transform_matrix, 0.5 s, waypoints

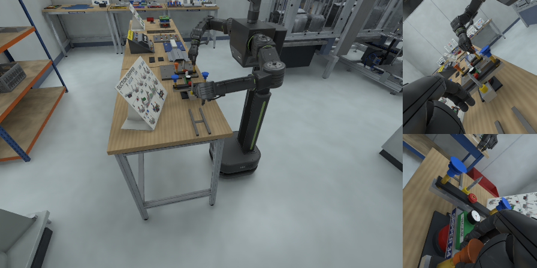R 377 -151 1054, 10 2 -99, 41 91 6, 12, tips 13 26 104, 19 51 105, 6 51 105, -9 36 47, -18 35 43. L 445 355 1070, 0 -34 -94, -1 94 -34, 52, tips 13 -7 105, 20 -71 106, 6 -72 105, -9 -34 55, -18 -33 50. Base. Camera 655 1177 1595, -19 -71 -67, -97 23 2
right matrix: -0.909 0.406 0.098 0.377 0.410 0.912 0.023 -0.151 -0.080 0.061 -0.995 1.054; gripper: 0.012; thumb: 0.013 0.026 0.104; index: 0.019 0.051 0.105; middle: 0.006 0.051 0.105; ring: -0.009 0.036 0.047; little: -0.018 0.035 0.043
left matrix: -1.000 -0.005 -0.005 0.445 -0.003 0.940 -0.341 0.355 0.006 -0.341 -0.940 1.070; gripper: 0.052; thumb: 0.013 -0.007 0.105; index: 0.020 -0.071 0.106; middle: 0.006 -0.072 0.105; ring: -0.009 -0.034 0.055; little: -0.018 -0.033 0.050
base: 0.000 0.000 0.000

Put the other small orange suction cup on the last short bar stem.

right matrix: -0.909 0.406 0.098 0.377 0.410 0.912 0.023 -0.151 -0.080 0.061 -0.995 1.050; gripper: 0.000; thumb: 0.014 0.036 0.101; index: 0.019 0.047 0.104; middle: 0.005 0.043 0.101
left index: 0.020 -0.072 0.106; ring: -0.009 -0.034 0.056; little: -0.017 -0.033 0.050
